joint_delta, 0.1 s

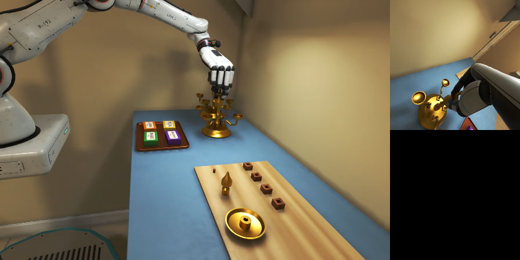R joints -24 48 58 -70 95 72, 770 151 173, 1 -6 -100, 38 -92 6, 3, tips 22 48 177, 23 81 178, 9 63 100, -14 58 89, -31 58 80. Torso joints 505. Base. Camera 393 -678 392, 29 87 -39, 95 -30 5

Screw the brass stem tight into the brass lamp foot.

R500501496500503497503t501496500i499504500m500500500r500500500l500500500 B500500500
